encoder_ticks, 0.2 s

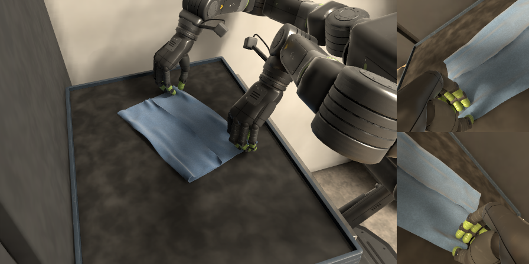R joints 82 76 -60 117 -98 71 -160, 463 -320 15, 0 0 -100, 94 34 0, 13, tips 14 32 124, 21 60 125, 4 60 125, -13 59 122, -27 61 109. L joints 122 -2 -96 110 83 -99 129, 368 -77 15, 0 0 -100, -94 -34 0, 13, tips 15 -31 124, 21 -59 125, 4 -59 125, -12 -59 122, -28 -60 109. Torso joints 223. Camera 618 463 567, -19 -72 -67, -95 30 -4
2982,2918,1366,3374,929,2859,233,13,14,32,124,21,60,125,4,60,125,-13,59,122,-27,61,109,3433,2024,956,3294,2998,926,3510,13,15,-31,124,21,-59,125,4,-59,125,-12,-59,122,-28,-60,109,223

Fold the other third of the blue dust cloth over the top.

2979,2908,1362,3366,921,2855,234,5,15,37,124,21,56,125,4,56,125,-13,54,122,-27,55,109,3430,2029,949,3291,2991,930,3503,5,15,-35,124,21,-55,125,4,-55,125,-12,-54,122,-28,-55,109,223
